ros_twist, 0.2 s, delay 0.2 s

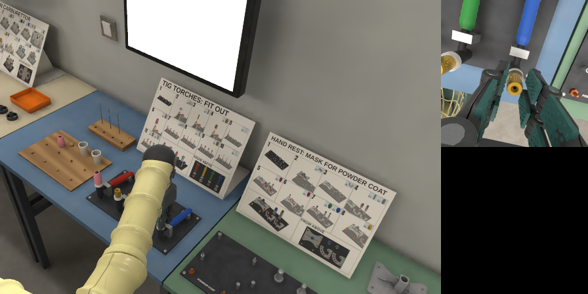R 565 -518 120, 1 0 -100, -2 -100 0, 24. Base. Camera 21 -1010 1026, 66 39 -64, 57 -81 10

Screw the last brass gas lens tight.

twist: {linear: {x: 0.000, y: 0.001, z: 0.002}, angular: {x: -0.04, y: -0.01, z: 1.16}}
gripper: {position: 0.024}
cmd_vel: {linear: {x: 0.000, y: 0.000}, angular: {z: 0.00}}
